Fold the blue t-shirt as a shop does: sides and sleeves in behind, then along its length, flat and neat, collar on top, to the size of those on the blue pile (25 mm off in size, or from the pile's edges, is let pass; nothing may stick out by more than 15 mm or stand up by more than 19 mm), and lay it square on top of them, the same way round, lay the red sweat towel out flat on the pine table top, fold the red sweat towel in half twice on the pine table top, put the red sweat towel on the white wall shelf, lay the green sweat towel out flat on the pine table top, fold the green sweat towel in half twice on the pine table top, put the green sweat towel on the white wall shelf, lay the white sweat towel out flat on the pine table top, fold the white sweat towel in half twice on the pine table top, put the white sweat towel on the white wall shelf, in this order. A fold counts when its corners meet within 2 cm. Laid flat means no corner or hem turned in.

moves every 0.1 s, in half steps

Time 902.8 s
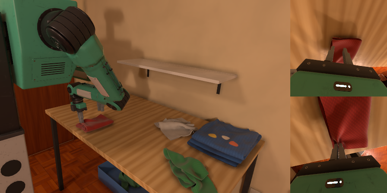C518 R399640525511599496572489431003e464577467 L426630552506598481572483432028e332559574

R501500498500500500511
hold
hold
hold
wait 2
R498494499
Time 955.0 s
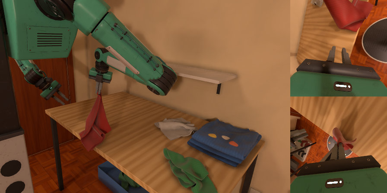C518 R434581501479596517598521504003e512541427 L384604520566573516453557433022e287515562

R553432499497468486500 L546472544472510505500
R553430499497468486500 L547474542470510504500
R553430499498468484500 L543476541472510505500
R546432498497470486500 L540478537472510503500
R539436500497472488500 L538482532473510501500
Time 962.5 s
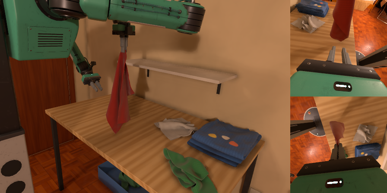C518 R468527502500600500569500573003e533487437 L428590540561553442431500428022e344485592

hold
hold
hold
hold
hold
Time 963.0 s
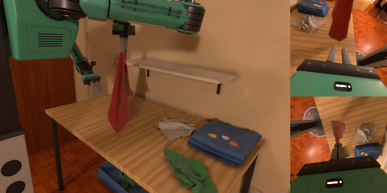C518 R468527502500600500569500573003e533487437 L428590540561553442431500428022e344485592

hold
hold
hold
hold
hold
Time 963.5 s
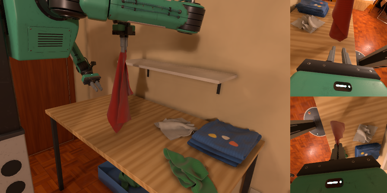C518 R468527502500600500569500573003e533487437 L428590540561553442431500428022e344485592

hold
hold
hold
hold
hold
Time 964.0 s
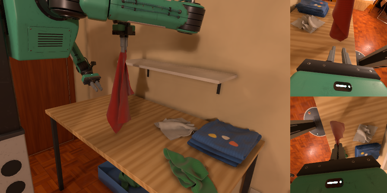C518 R468527502500600500569500573003e533487437 L428590540561553442431500428022e344485592

hold
hold
hold
hold
hold
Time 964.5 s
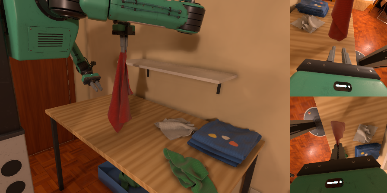C518 R468527502500600500569500573003e533487437 L428590540561553442431500428022e344485592

hold
L503498497
L512498498503498497500
L525500502507494494500
L537500505509490493500
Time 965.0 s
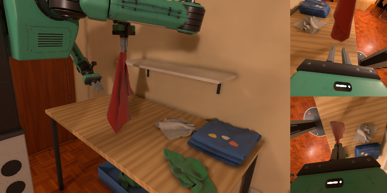C518 R468527502500600500569500573003e533487437 L431590540564553444433503426022e343487592

L549500508512486492500e503526497
L556500511514484493500e504534495
L559502515515484496500e496540494
L556504518516482498500e491546492
L547504516516484503500e490550489
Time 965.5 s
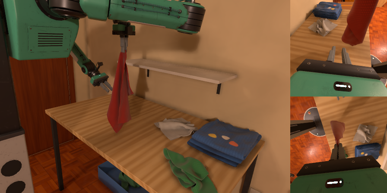C518 R468527502500600500569500573003e533487436 L446591544573556461444516419022e342497590

L538506512514486508500e489554486
L529504508510490511500e483556484
L518502499504496515500e482556481
L505498489497504516500e480552480
L497490481494510515500e478550480
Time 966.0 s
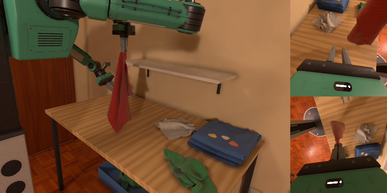C518 R468527502500600500569500573003e533487436 L453592546568567468447515417022e336512586

L490482474489516510500e477548477
L486472468484522506500e475546476
L482462466480524500500e475542476
L481454468480524496500e475538476
L480450472480524491500e477532477
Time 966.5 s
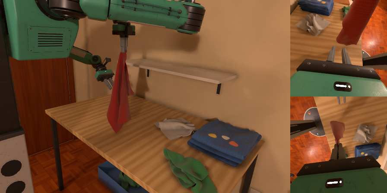C518 R468527502500600500569500573003e533487436 L449584538556563447431501428022e329523579

L480450476481522488500e480528480
L482454481482518486500e483522484
L486462487486514487500e489518486
L490470493491510490500e494514489
L494480493494506493500
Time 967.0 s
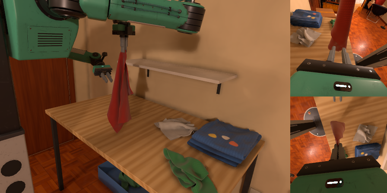C518 R468527502500600500569500573003e533487436 L444573535553549430420500440022e324528575

hold
L497498497
hold
hold
R499498497501492498500 L501498498500500500534
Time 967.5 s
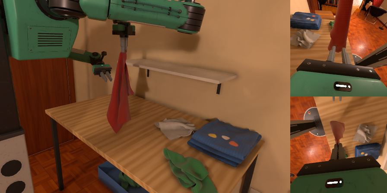C518 R468527502500600500568500573003e533487436 L444572534553547429420500440022e323528575

R499498497501482498500
R499498497500472500500
R500498496500466500500
R500498496502462501500
R499498497502462501500
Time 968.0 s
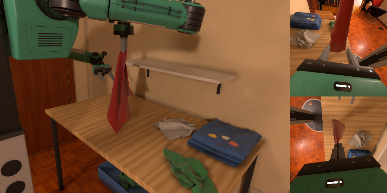C518 R468527502500600501544499590003e533487436 L444572535553547429420500440056e323528575

R499498497500462500500
R499498497500462500500
R499498497500462500500
R499498497500462500500
R499498497500462500500
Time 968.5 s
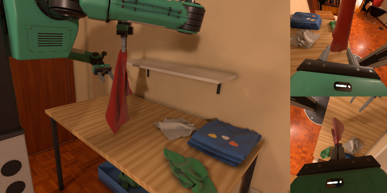C518 R468527502500600500510500600003e533487436 L444572535553547429420500440056e323528575

R499498497500462500500
R499498497500462500500
R499498497500462500500
R500498496500462500500
R500498496500462500500
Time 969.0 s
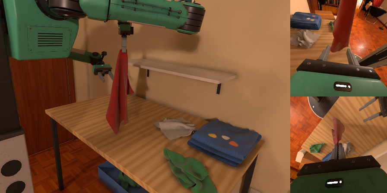C518 R468527502499600500474500597003e533487436 L444572535553547429420500440056e323528575

R499498497500462500500
R499498497500462500500
R499498497501464498500
R499498497501462498500e503494497
R499498497500462500500
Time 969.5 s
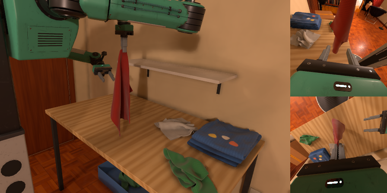C518 R468527502500600500442500581003e533487436 L444572535553547429420500440056e323528575

R499498497500462500500
R499498497500462500500
R500498496500462500500
R500498496500462500500
R499498497500462500500
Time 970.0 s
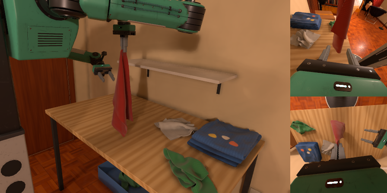C518 R468527501500600500417500555003e533487436 L444572535553547429420500440056e323528575

R499498497500462500500
R499500497500464500500
R499500497500462500500
R499498497500462500500
R499498497500462500500
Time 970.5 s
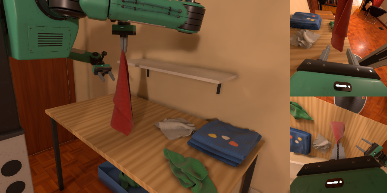C518 R468527502500600500403500523003e533487436 L444572535553547429420500440056e323528575

R499498497500462500500
R500498496500462500500
R500498496500464500500
R499498497500470500500
R499498497500478500500
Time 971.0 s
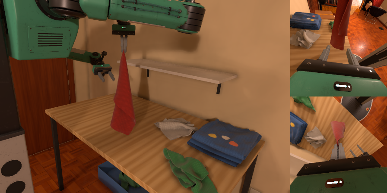C518 R468527502500600500400500491003e533487436 L444572535553547429420500440056e323528575

R499498497500488500500
hold
hold
hold
hold
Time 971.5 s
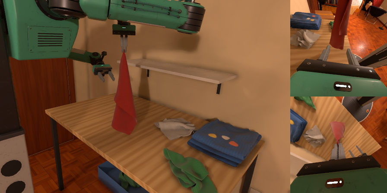C518 R468527502500600500401500488003e533487437 L444572535553547429420500440056e323528575

hold
hold
hold
hold
hold
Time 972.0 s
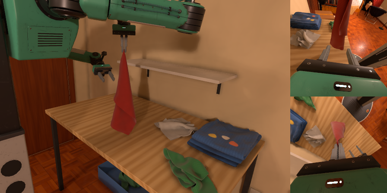C518 R468527502500600500401500488003e533487437 L444572535553547429420500440056e323528575

hold
hold
hold
hold
hold
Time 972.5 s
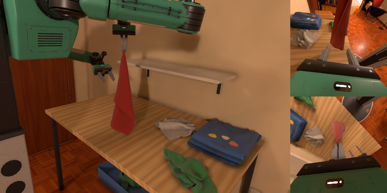C518 R468527502500600500401500488003e533487437 L444572535553547429420500440056e323528575

hold
hold
hold
hold
hold
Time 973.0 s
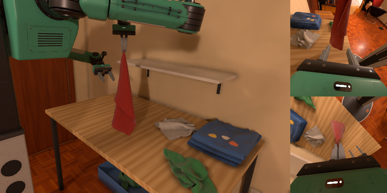C518 R468527502500600500401500488003e533487437 L444572535553547429420500440056e323528575

L500498496500502500492
L512498488500504500500
L525498478500506500494
L541498466500510500500
L549498458500514500500
